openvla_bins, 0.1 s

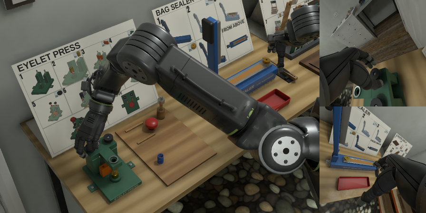R 330 -133 1118, -1 73 68, -5 -68 73, 81, tips 13 -10 103, 18 89 104, 3 89 105, -11 90 102, -24 88 86. L -197 113 1092, -2 74 68, 49 -58 65, 39, tips 13 -13 105, 20 -65 106, 6 -65 106, -8 -34 55, -18 -33 50. Base. Camera 939, 1 -73 -68

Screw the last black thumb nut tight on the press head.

128 128 128 128 128 128 255 128 128 128 128 128 128 128 128 128 128 128 128 128 128 128 128 128 128 128 118 119 124 128 128 128 128 128 128 128 128 128 128 128 128 128 128 128 128 128 128
